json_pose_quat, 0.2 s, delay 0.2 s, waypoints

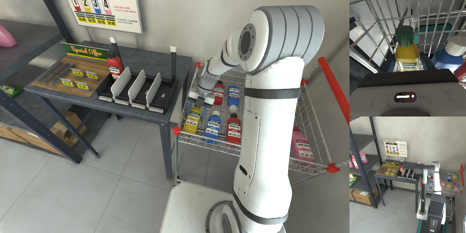R 461 201 823, -37 15 -92, -6 -99 -14, 67. Base. Camera -4 170 1413, 59 16 -79, 27 -96 0
{"arm": {"position": [0.461, 0.201, 0.823], "rotation": [0.073, -0.979, 0.014, 0.188], "gripper": 0.067}, "base": [0.000, 0.000, 0.000]}

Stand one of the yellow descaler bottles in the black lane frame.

{"arm": {"rotation": [0.075, -0.980, 0.019, 0.186], "gripper": 0.048}, "base": [0.000, 0.000, 0.001]}
